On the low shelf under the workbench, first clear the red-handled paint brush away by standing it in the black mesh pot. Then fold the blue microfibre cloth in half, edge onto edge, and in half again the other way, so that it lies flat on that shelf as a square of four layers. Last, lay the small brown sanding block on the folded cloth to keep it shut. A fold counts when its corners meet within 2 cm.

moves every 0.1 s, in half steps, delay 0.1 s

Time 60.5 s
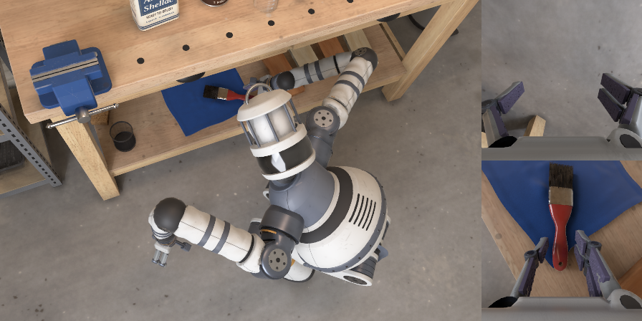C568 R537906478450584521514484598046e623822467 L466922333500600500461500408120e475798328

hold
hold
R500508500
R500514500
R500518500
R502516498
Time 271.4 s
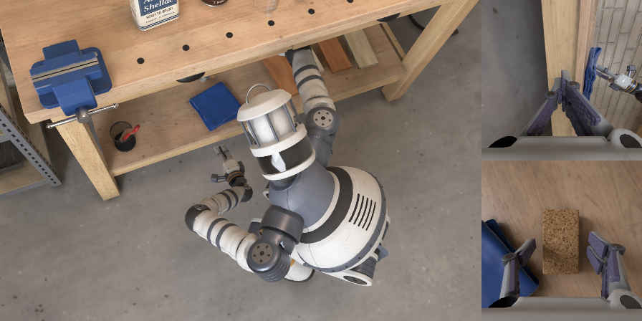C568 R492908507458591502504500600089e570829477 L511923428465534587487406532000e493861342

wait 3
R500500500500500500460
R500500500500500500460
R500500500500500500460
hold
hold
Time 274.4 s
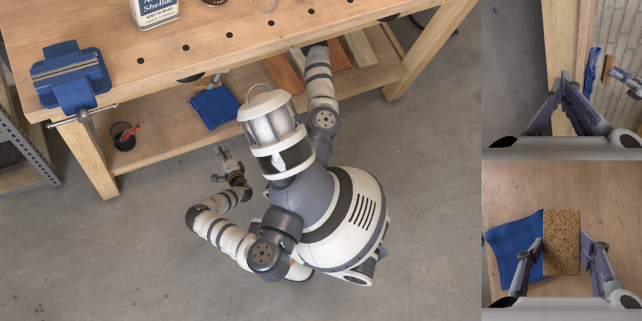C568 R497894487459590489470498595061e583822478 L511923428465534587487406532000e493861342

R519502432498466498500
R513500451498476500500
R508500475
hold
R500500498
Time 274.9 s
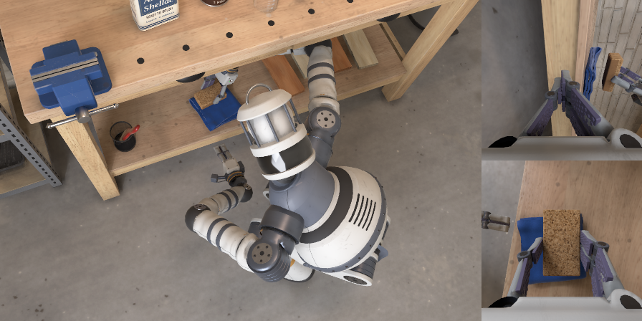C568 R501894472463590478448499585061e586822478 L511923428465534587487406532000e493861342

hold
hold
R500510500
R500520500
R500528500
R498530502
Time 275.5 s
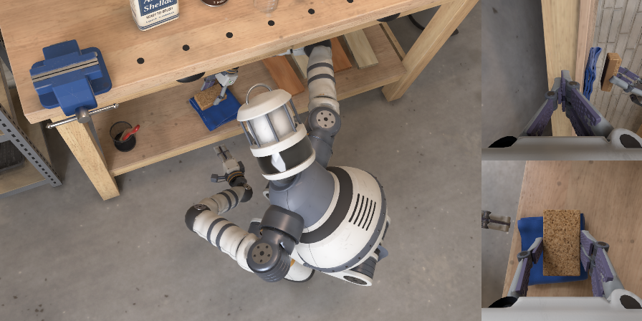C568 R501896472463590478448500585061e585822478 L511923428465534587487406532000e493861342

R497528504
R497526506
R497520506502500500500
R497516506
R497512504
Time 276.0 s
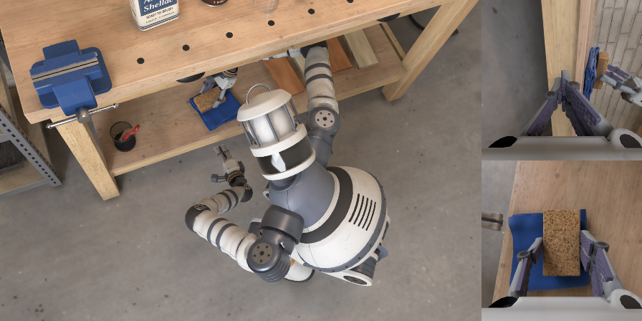C568 R500903473463590478448500585061e583824478 L511923428465534587487406532000e493861342

R498508502
R498504502
hold
hold
hold
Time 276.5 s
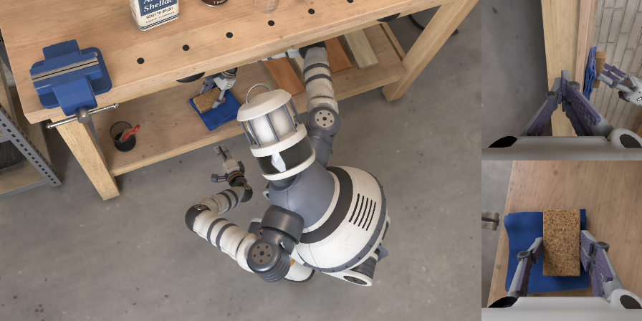C568 R500904473464591478448499585061e582825478 L511923428465534587487406532000e493861342

R500500500500500500523
R500498500
R500498500
hold
hold
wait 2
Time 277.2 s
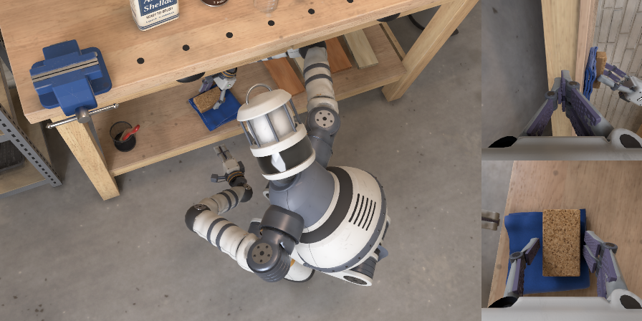C568 R500904473464590478448499585076e582825478 L511923428465534587487406532000e493861342

hold
R502488500
R504476503
R507458505
R512450504500502500500
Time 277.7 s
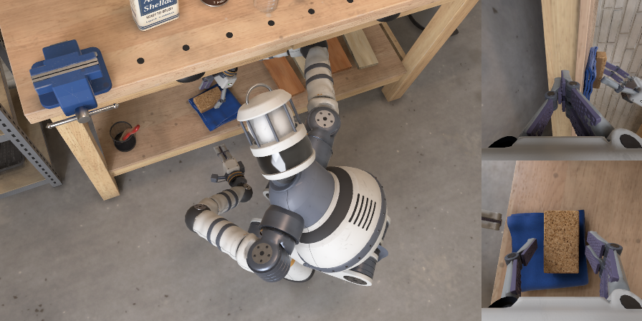C568 R500901474463590478448499585084e583824478 L511923428465534587487406532000e493861342

R516446502500510500500
R522452501500518498500
R529458498498526500500
R533464496498530500500
R527474498498528500500
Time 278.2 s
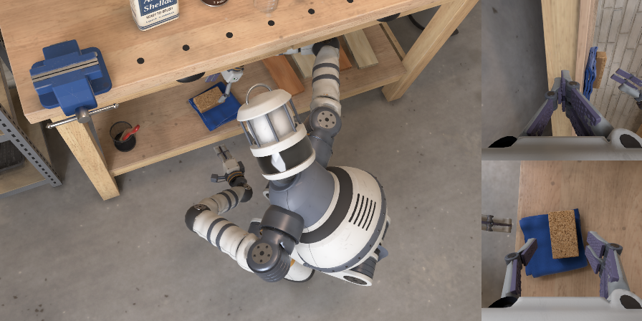C568 R504890474461591483457499590084e592821478 L511923428465534587487406532000e493861342

R518482498500520498500
R510492499
R504496501500504500500
hold
hold
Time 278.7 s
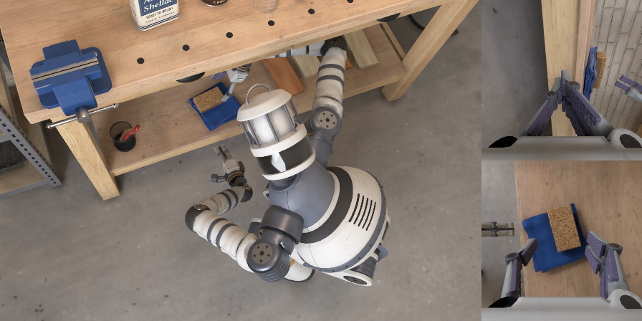C568 R509886474459591489472499596084e598821477 L511923428465534587487406532000e493861342

R506502499500502500500 L501496494500500500540
R516502498500504502500 L504490484500500500540
R535504497499510504500 L507482467500500500540
R551506497497516506500 L509474451500500500540
R567508495497522506500 L509466437500500500540
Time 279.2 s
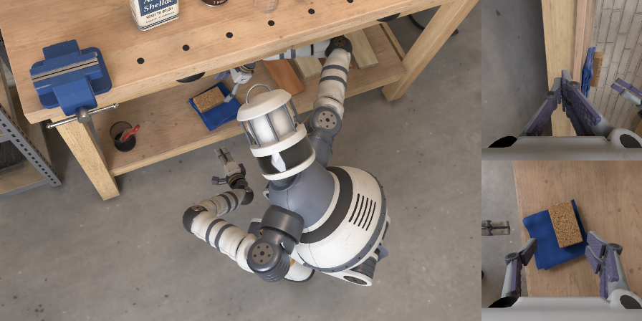C568 R513886473457590491476499597084e603821476 L511921423465535587487406532006e491860340

R575508494497524508500 L510460429502500500540e467486461
R571508496499522508500 L512462431502500500530e473490462
R561508496499520506500 L510468443e480494469
R543506498497514504500 L505482466
R527504498498508502500 L502492486
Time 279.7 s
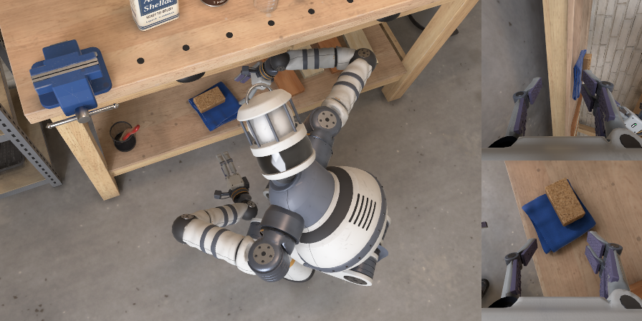C568 R529888472450587498495499600084e623824467 L514912408466535587487406532069e483856332

R512502500
hold
hold
hold
hold
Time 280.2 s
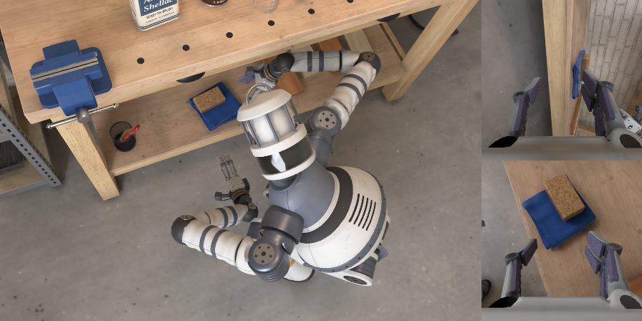C568 R532888472450586499497500600084e626825464 L514912407465534587487406532069e483856332

hold
hold
hold
hold
hold
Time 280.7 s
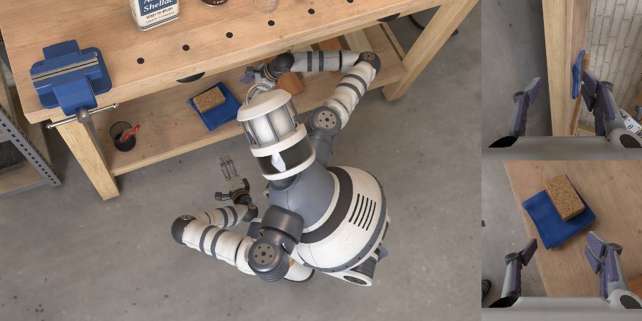C568 R532888472450586499497500600084e626825464 L514912407465534587487406531069e483856332

done
